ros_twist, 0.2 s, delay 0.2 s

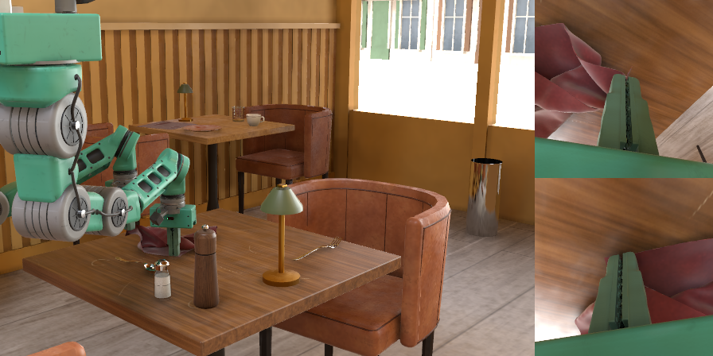R 489 19 745, 1 -1 -100, -57 82 -1, 2. L 450 159 795, 4 0 -100, -20 98 -1, 1. Base. Camera -609 -1350 1351, 71 67 -22, 69 -73 0

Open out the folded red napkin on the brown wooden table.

right_twist: {linear: {x: -0.001, y: -0.004, z: 0.035}, angular: {x: 0.00, y: 0.00, z: 0.00}}
right_gripper: {position: 0.005}
left_twist: {linear: {x: 0.000, y: 0.000, z: 0.000}, angular: {x: 0.00, y: 0.00, z: 0.00}}
left_gripper: {position: 0.000}
cmd_vel: {linear: {x: 0.000, y: 0.000}, angular: {z: 0.00}}
